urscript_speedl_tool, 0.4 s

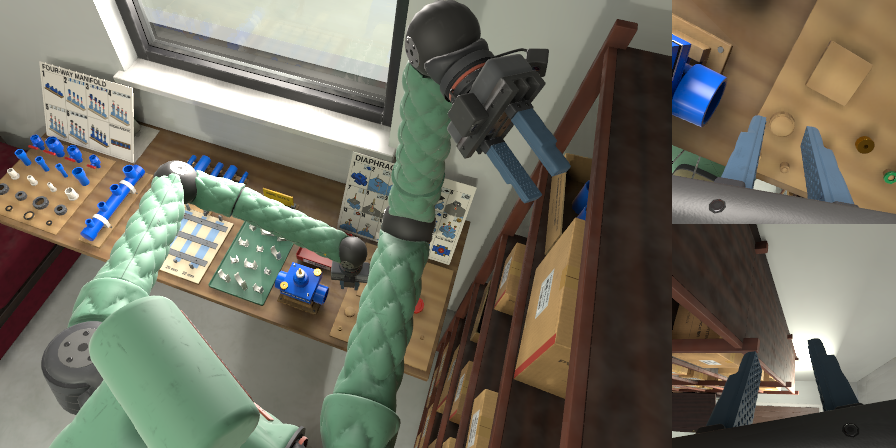R 215 391 314, 41 13 -90, 19 -98 -5, 40. L 53 1368 661, 0 100 0, 99 0 -10, 31. Base. Camera 1482, 1 84 55, 100 -1 0

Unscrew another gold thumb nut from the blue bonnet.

speedl(in_tool([0.000, 0.000, 0.000, 0.00, 0.00, 0.00]), a=5) # right
rq_move(161) # right
speedl(in_tool([0.050, -0.177, -0.082, -0.01, 0.01, 1.94]), a=5) # left
rq_move(182) # left
set_base([0.000, 0.000, 0.000])
